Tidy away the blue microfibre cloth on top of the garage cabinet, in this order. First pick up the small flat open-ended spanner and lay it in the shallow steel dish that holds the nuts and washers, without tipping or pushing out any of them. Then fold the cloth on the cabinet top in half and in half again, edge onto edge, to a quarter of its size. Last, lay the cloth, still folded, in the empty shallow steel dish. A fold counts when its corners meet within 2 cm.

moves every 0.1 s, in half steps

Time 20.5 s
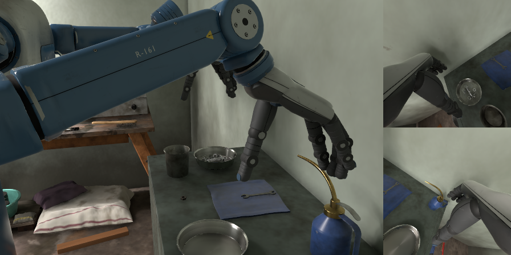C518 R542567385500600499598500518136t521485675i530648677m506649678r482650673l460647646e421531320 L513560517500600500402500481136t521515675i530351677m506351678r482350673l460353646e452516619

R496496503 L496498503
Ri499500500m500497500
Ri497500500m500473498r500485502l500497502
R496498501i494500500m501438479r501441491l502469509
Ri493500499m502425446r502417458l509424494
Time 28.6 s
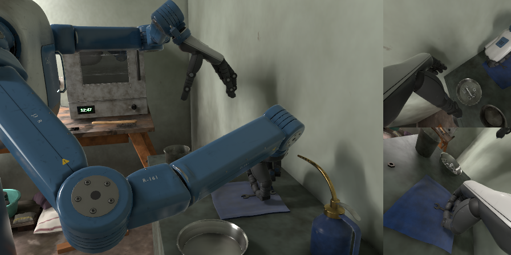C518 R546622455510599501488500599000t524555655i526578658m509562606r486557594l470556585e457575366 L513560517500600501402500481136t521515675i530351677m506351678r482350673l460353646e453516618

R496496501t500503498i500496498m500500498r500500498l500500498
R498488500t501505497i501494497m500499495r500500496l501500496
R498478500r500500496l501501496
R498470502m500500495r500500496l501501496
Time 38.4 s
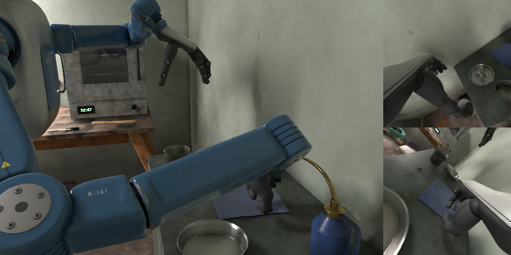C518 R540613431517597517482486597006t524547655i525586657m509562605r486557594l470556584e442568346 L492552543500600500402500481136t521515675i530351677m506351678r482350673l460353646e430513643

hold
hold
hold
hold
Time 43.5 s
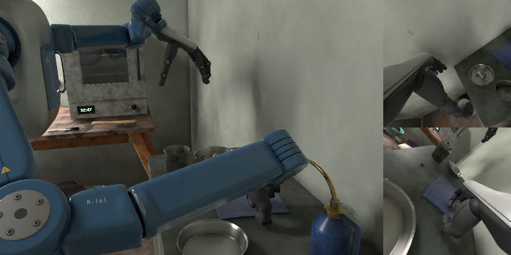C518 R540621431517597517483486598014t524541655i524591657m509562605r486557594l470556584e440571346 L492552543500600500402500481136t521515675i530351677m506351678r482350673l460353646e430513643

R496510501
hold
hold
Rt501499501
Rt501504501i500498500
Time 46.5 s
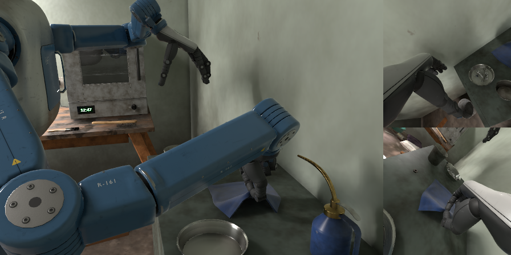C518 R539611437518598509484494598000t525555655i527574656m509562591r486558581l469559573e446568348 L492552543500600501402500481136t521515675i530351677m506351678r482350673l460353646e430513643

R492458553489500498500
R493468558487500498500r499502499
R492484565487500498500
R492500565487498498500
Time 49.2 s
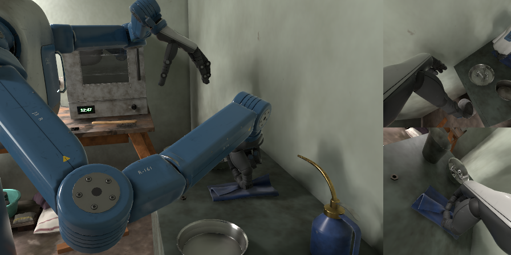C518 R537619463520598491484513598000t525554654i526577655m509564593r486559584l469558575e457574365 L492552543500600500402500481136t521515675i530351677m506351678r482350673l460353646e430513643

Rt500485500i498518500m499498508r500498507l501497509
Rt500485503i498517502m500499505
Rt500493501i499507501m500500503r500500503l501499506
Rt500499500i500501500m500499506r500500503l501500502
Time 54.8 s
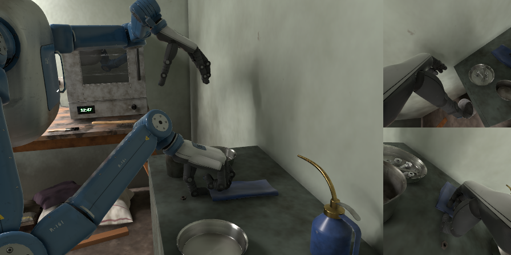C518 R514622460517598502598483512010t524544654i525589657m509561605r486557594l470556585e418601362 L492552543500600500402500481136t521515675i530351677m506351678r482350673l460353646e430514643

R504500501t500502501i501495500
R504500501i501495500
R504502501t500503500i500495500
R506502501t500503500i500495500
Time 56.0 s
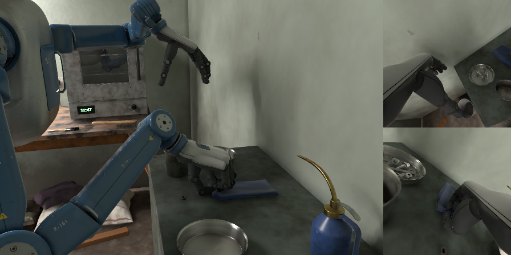C518 R516622460518598502598482512000t524555655i526579656m509562605r486557594l470556585e420601363 L492552543500600500402500481136t521515675i530351677m506351678r482350673l460353646e430514643

Rt500506499
Rt500503498i500497499l500500499
Rt502510494i502489495m500500496r500501497l500500497
R498500500500500502500t503517490i503483491m500499495r500500496l501500496
R502480502499500504500t503520489i504482490m500500495r500500496l501501496
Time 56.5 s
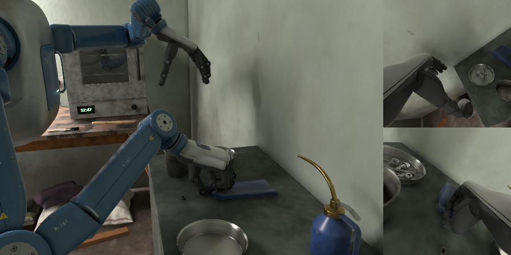C518 R516622460517599502598483512000t525556655i526578655m509561601r486557590l470556582e420601363 L492552544500600500402500481136t521515675i530351677m506351678r482350673l460353646e430514643

R507460503499500506500m500500495r500500496l501501496
R517446505500500508500m500500495r500500496l501501496
R525444505498500511500m500500496r500501496l500501497
R536448505498500511500m500500496r500501496l500501497
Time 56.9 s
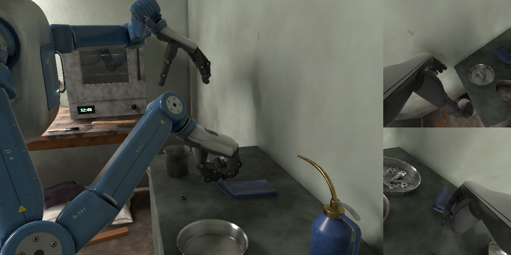C518 R520612461511599501599489512000t524556655i526577655m509562595r486557585l470557577e429600367 L492552543500600500402500481136t521515675i530351677m506351678r482350673l460353646e430514643

R544454506498500511500m500500496r500501496l500501497e567478530
R550462507500500510500m500500496r499501496l500501497
R554468506500500508500m500501497l500501497
R554476508500500508500m500502498r499502498
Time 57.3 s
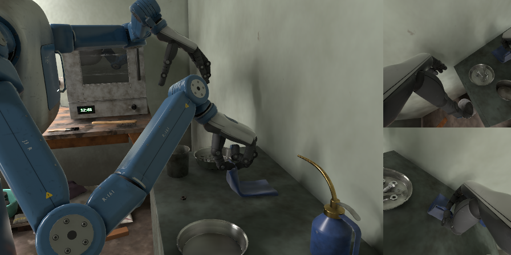C518 R530605462504600500599496512000t524556655i526577655m509562591r486558581l469559574e442595374 L492552543500600501402500481136t521515675i530351677m506351678r482350673l460353646e430513643

R556484507500500508500m500502498l500501499
R560494507498500509500r500502499
R560502507500500508500r500502499
R556510507499500506500
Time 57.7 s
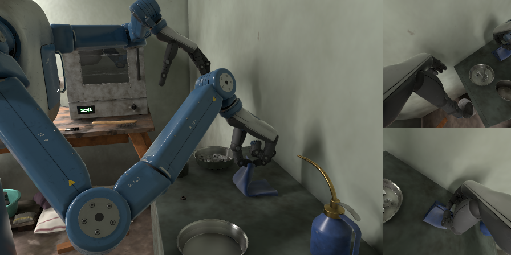C518 R544604464495600500599505512000t524556655i526577655m509564589r486561580l469560572e452592382 L492552544500600501402500481136t521515675i530351677m506351678r482350673l460353646e430513643

R553520508499500506500
R548530507499500504500
R540538505500500502500
R525544503
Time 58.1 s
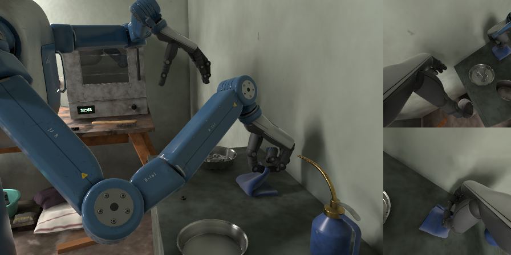C518 R553612466490599499599510512000t524556655i526577655m509564589r486561580l469560572e457590388 L492552544500600500402500481136t521515675i530351677m506351678r482350673l460353646e430513643

R513542502
R504526501
hold
hold
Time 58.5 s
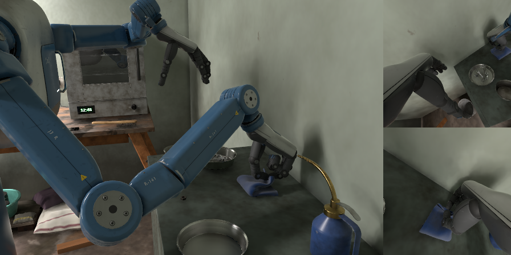C518 R555616466491600499599509512000t524556655i526577655m509564589r486561580l469560572e456592389 L492552544500600500402500481136t521515675i530351677m506351678r482350673l460353646e430513643

hold
Rt502516490i503486492m500500501r500500501l501499501
Rt501504496i501497497m500500503r500497504l500500503
Rt500490500i499510501m500498509r500495508l502496507
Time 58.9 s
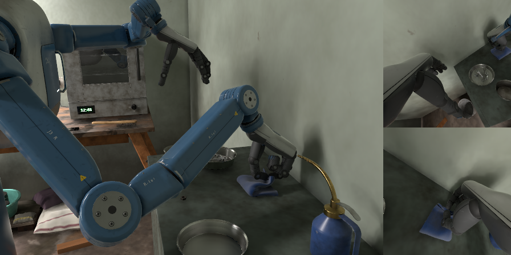C518 R555616466491600499599509512000t525555654i527578655m509564591r486559582l469559575e456592388 L492552544500600500402500481136t521515675i530351677m506351678r482350673l460353646e430513643

Rt499486500i497514501m500496513r500497512l501498506
Rt499484501i497515502m499499511l500499504
Rt500492501i499506501m499501507r500501505l500499502
Rt501498500m500501503l500500502
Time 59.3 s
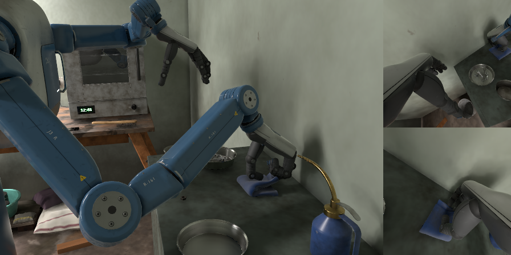C518 R555616466491600499599509512016t524540655i524593657m509561604r486557593l469557580e456592388 L492552544500600500402500481136t521515675i530351677m506351678r482350673l460353646e430513643

Rr500500501l500500502
R502492500t500501500l500500503
R510484500
R515470501
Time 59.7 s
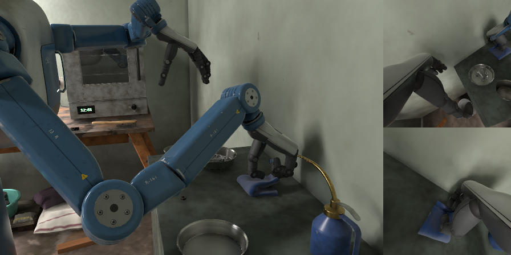C518 R556615466491600499599509512015t525541655i524592657m509561605r486557594l469556584e457591389 L492552544500600500402500481136t521515675i530351677m506351678r482350673l460353646e430513643

R513460502l501499501
R504452501500498500500
R494452501500492500500
R487460498500478498500
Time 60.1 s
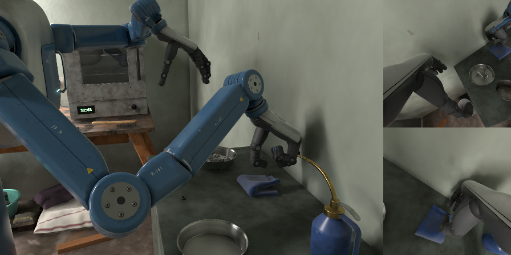C518 R557605467491600499598509516014t524541655i524592657m509561605r486557594l470555585e460588390 L492552544500600500402500481136t521515675i530351677m506351678r482350673l460353646e430513643

R487476496502462498500
R485486497504450499500
R483490497504444499500
R481490496506440497500
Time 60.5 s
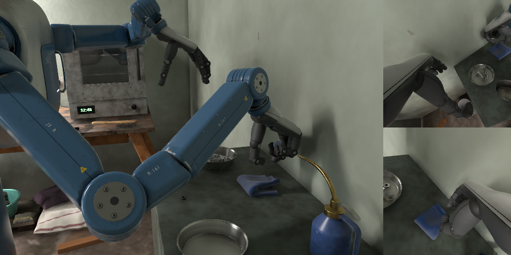C518 R554603466494600496585507552014t524541655i524592657m509561605r486557594l470555585e460585383 L492552543500600500402500481136t521515675i530351677m506351678r482350673l460353646e430513643

R479490496506440497500
R479490496506440499500
R479490496506440499500
R479490496506442499500
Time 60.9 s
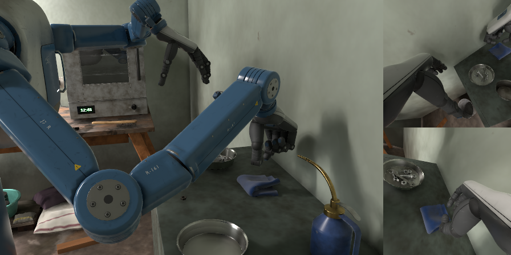C518 R550601465498600496554504584014t524541655i524592657m509561605r486557594l470555585e460581377 L492552543500600500402500481136t521515675i530351677m506351678r482350673l460353646e430513643

R479490496506442499500
R479492496504442501500
R479492496504442501500
R479492498504444499500
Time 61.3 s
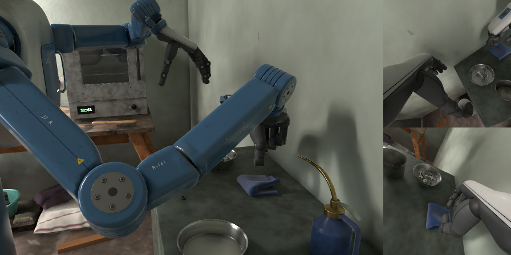C518 R546599465500600498515502599014t524541655i524592657m509561605r486557594l470555585e462577377 L492552543500600500402500481136t521515675i530351677m506351678r482350673l460353646e430513643

R482492500504452499500
R485494499502464502500
R489494498502474502500
R494496499500484502500
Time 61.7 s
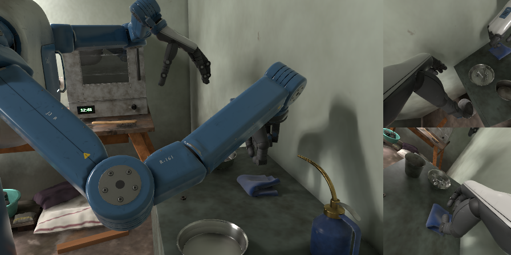C518 R544598465501600500491500600014t524541655i524592657m509561605r486557594l470555585e465575379 L492552543500600500402500481136t521515675i530351677m506351678r482350673l460353646e430513643

hold
hold
hold
Rt500496505i499504506m499501505r500500501
Rt500481517i497523519m498507532r499498519l501498505
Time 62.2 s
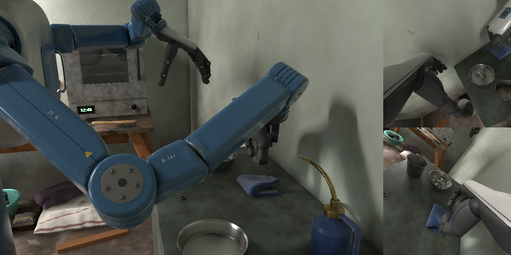C518 R544598465500600500488500599015t524541655i524593657m509561605r486557594l470555585e466575379 L492552543500600500402500481136t521515675i530351677m506351678r482350673l460353646e430513643

Rt500462522i500541521m496539562r497515555l501501537
Rt499457514i503544510m497575561r496561574l496534565
Rt498465503i505524501m499568535r497590552l489584554
Rt497482498i506510499m500544509r500563521l486585520
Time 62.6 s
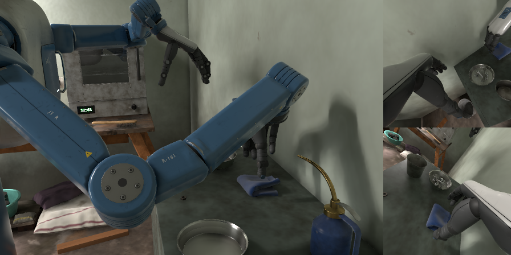C518 R544599465500600500488500599111t524497678i525641678m505618676r482595668l468573643e466575380 L492552543500600500402500481136t521515675i530351677m506351678r482350673l460353646e430513643

Rt498491498i504505499m501520500r501528500l496548495
Rt499497499r500513498l501514494
Rl502507496
Rt500501501i500498501m500498500r500501499l500504498
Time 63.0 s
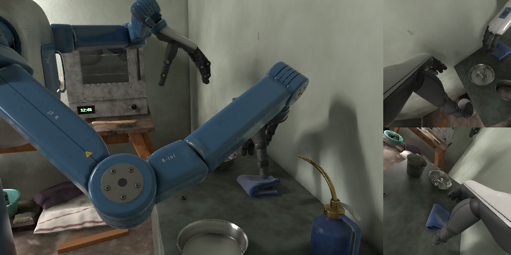C518 R544598465500600500488500599136t521484675i530648677m506649678r482648673l461644647e466575379 L492552543500600500402500481136t521515675i530351677m506351678r482350673l460353646e430513643

R498498500500508500500t500505501i500494501m500494500r500492500l500499501
R496498503498516500500t500508501i500491500m500491500r500489500l500495503
R496500503498524500500t500509501i500491500m500490500r500490500l500493504
R499502504498532502500t500510501i500491500m500490500r500490500l500493503
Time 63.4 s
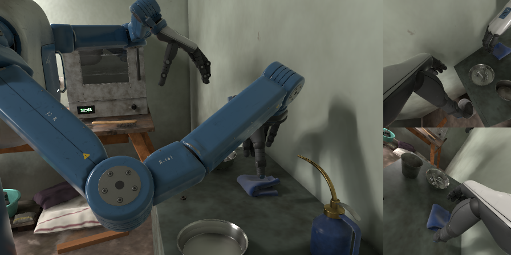C518 R544599465499600499499501600124t521493676i529637678m506639678r482637673l460641649e464576378 L492552543500600500402500481136t521515675i530351677m506351678r482350673l460353646e430513643

R499502506496542503500t500510500i500491500m500489500r500490500l500493503
R500500508496548503500t500511500i500490500m500489500r500489500l500494503
R500500508496550501500t500511500i500490500m500489500r500489500l500494503
R499500506496550501500t500510500i500490500m500490500r500496500l501493503
